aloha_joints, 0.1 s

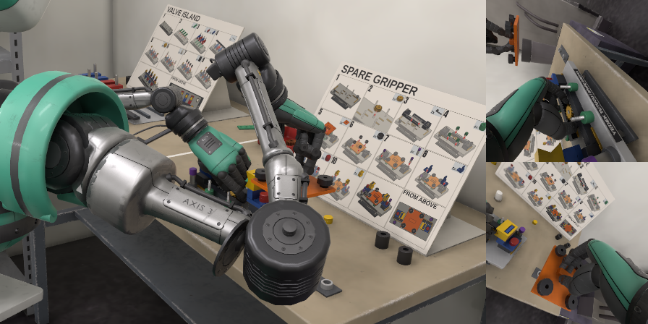R joints -7 74 41 138 59 -109 54, 371 -401 186, -8 -13 -99, 86 -51 0, 7, tips 15 35 123, 24 57 125, 6 58 125, -10 43 56, -22 41 51. L joints 81 0 -76 74 82 -51 -65, 499 -243 65, 48 -28 -83, 50 87 0, 22, tips 15 -21 124, 15 -73 126, 6 -43 72, -10 -41 61, -21 -39 57. Torso joints 228. Base. Camera -583 -725 593, 85 37 -36, 42 -91 6
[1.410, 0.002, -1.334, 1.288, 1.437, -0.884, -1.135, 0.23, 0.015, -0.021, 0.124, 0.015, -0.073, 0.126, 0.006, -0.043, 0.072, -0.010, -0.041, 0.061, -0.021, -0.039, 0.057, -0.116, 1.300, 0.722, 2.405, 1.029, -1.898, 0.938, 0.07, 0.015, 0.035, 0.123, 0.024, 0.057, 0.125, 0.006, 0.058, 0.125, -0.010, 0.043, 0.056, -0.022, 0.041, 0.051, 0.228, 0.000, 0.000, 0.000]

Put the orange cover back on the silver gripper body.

[1.449, 0.028, -1.346, 1.342, 1.440, -0.887, -1.070, 0.23, 0.015, -0.021, 0.124, 0.015, -0.072, 0.126, 0.006, -0.043, 0.072, -0.010, -0.041, 0.063, -0.021, -0.039, 0.058, -0.115, 1.301, 0.723, 2.405, 1.031, -1.900, 0.939, 0.00, 0.023, 0.080, 0.096, 0.018, 0.028, 0.107, 0.004, 0.035, 0.110, -0.010, 0.044, 0.055, -0.021, 0.041, 0.051, 0.228, 0.000, 0.000, 0.001]
